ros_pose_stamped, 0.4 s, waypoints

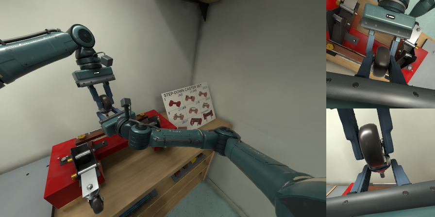R 533 98 283, 82 57 0, 57 -82 0, 44. L 518 87 330, -20 -13 -97, -58 81 1, 32. Base. Head -15 31. Camera 116 -24 522, 83 -23 -52, -27 -96 0
right_pose: {position: {x: 0.5333, y: 0.0985, z: 0.2825}, orientation: {x: -0.675, y: -0.207, z: -0.676, w: 0.211}}
right_gripper: {position: 0.0441}
left_pose: {position: {x: 0.5182, y: 0.0871, z: 0.3303}, orientation: {x: 0.304, y: -0.945, z: 0.030, w: 0.115}}
left_gripper: {position: 0.0316}
base: {forward: 0.0000, left: 0.0000, turn_left: 0.000}
head: {pan: -0.269, tilt: 0.541}

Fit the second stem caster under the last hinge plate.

right_pose: {position: {x: 0.5334, y: 0.0985, z: 0.2868}, orientation: {x: -0.676, y: -0.208, z: -0.676, w: 0.210}}
right_gripper: {position: 0.0041}
left_pose: {position: {x: 0.5178, y: 0.0871, z: 0.3305}, orientation: {x: 0.305, y: -0.945, z: 0.029, w: 0.116}}
left_gripper: {position: 0.0000}
